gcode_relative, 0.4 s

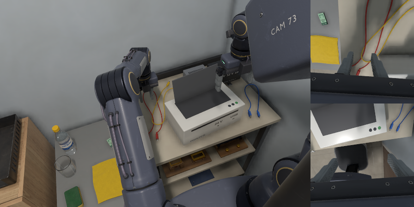R 403 -192 288, 0 0 -100, 0 -100 0, 110. L 604 93 121, 0 1 -100, 4 -100 -1, 38. Base. Camera -79 183 825, 67 -12 -74, -27 -96 -9

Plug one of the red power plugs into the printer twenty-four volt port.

T2 G91 G1 X28.5 Y-7.6 Z-51.1 A0.0 B0.3 C1.4 S26.8
